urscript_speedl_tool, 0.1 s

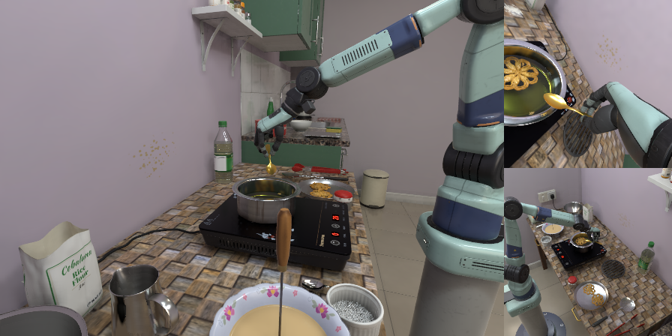R 53 168 782, -2 97 25, -100 -1 -4, 4, tips 15 36 124, 23 55 126, 6 57 125, -10 43 56, -22 41 51. Camera 380, 0 27 96, 100 0 0

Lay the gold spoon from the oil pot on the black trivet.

speedl(in_tool([-0.124, 0.016, 0.041, 0.04, 0.22, 0.18]), a=5)
rq_move(255)
set_thumb([0.000, 0.000, 0.000])
set_index([0.000, 0.000, 0.000])
set_middle([0.000, 0.000, 0.000])
set_ring([0.000, 0.000, 0.000])
set_little([0.000, 0.000, 0.000])
